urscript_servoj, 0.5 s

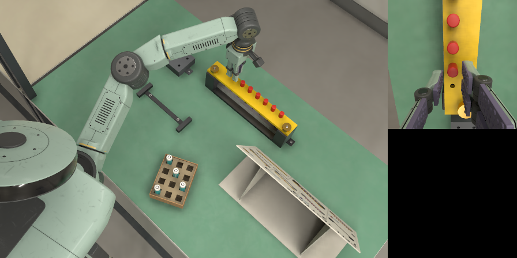R joints -14 109 85 58 76 104 55, 827 -183 149, 0 0 -100, -98 21 0, 25. Torso joints 612. Base. Camera 49 -445 1367, 38 20 -90, 52 -85 3
servoj([-0.2413, 1.8987, 1.4805, 1.0126, 1.3313, 1.8146, 0.9642])
rq_move(203)
set_torso([0.612])
set_base([0.000, 0.000, 0.0000])

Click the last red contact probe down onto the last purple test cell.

servoj([-0.4143, 1.9334, 1.4351, 1.0548, 1.3087, 1.8597, 1.0766])
set_base([0.000, 0.000, 0.0001])
